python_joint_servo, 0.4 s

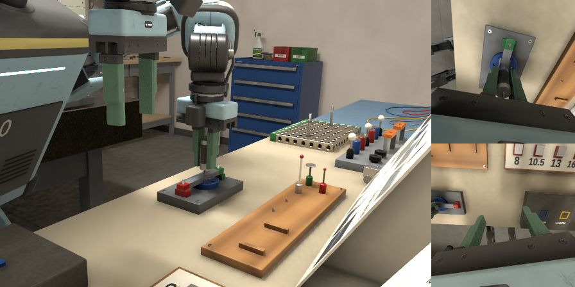R joints 137 34 -81 108 -70 103 -103, 440 -131 212, 0 0 -100, 0 -100 0, 70. L joints 149 30 -119 112 110 -69 -34, 454 125 70, 0 0 -100, 96 -29 0, 19. Torso joints 375. Camera 696 -588 310, -29 92 -26, 95 31 4
right.servo_j([2.397, 0.596, -1.412, 1.880, -1.215, 1.797, -1.791])
right.gripper.move(0.070)
left.servo_j([2.594, 0.515, -2.083, 1.962, 1.913, -1.198, -0.597])
left.gripper.move(0.019)
torso.move(0.375)

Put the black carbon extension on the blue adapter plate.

left.servo_j([2.590, 0.512, -2.084, 1.961, 1.909, -1.195, -0.594])
left.gripper.move(0.000)
